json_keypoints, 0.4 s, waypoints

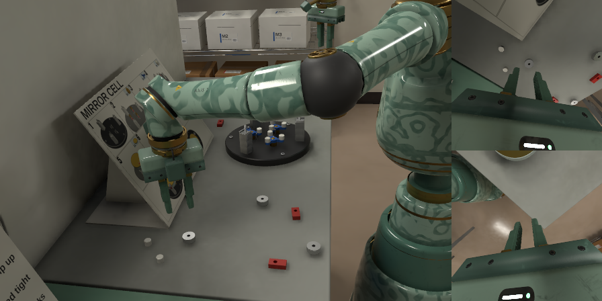R 388 -329 159, 0 0 -100, 95 -31 0, 22. L 421 543 92, -1 0 -100, -73 -68 1, 31. Base. Camera -18 1125 587, 43 -77 -48, -89 -45 -8
{"right": {"points": [387.8, -329.2, 278.8, 368.3, -322.6, 158.7, 407.9, -335.7, 158.8]}, "left": {"points": [422.2, 543.2, 212.4, 402.7, 525.3, 92.7, 439.7, 559.9, 92.2]}, "base": [0.0, 0.0, 0.000]}

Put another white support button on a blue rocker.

{"right": {"points": [388.0, -329.3, 278.7, 368.4, -322.7, 158.6, 408.1, -335.8, 158.7]}, "left": {"points": [432.9, 609.1, 180.0, 414.4, 592.0, 59.9, 451.4, 626.7, 60.0]}, "base": [0.1, 0.1, 0.000]}
